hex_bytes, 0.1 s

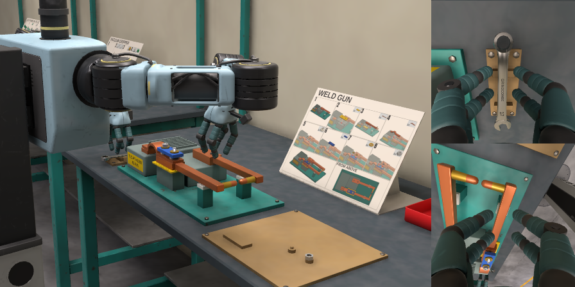R 3 441 1497, -14 98 13, -65 1 -76, 25, tips 19 -21 131, 19 21 131, -19 20 131, -19 -21 131. L -320 570 1946, 0 100 0, -54 0 84, 27, tips 19 22 131, 19 -22 131, -19 -22 131, -19 22 131. Base. Camera 611, 0 27 96, 100 -1 0

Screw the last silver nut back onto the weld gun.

9348957C87D780A6F4C53800800800800800800800800800800800800800800800800800800C0F800800800800800800800800800800800800800800800
